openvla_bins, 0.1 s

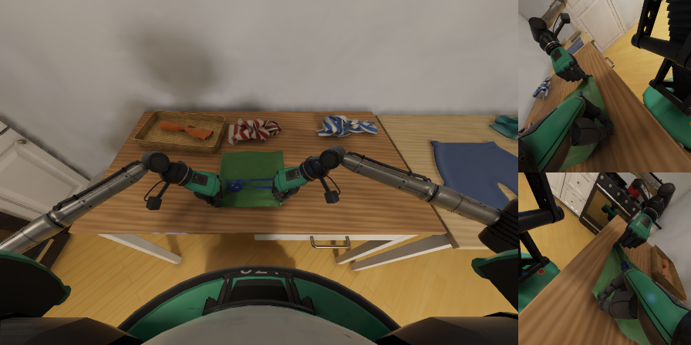R 82 85 586, 0 58 82, -100 0 0, 0, tips 15 45 124, 16 60 125, 7 44 74, -10 40 66, -22 39 60. L -152 98 577, 0 58 82, -100 0 0, 0, tips 18 -45 125, 20 -59 127, 6 -44 68, -9 -40 61, -21 -40 55. Base. Head 0 52. Camera 1381, 0 -58 -81

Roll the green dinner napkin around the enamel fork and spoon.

128 128 128 128 128 128 0 128 132 126 129 125 127 128 128 128 128 128 128 128 128 128 128 128 128 128 128 128 0 128 128 128 128 128 128 128 128 127 128 128 127 128 128 127 128 128 128 128 128
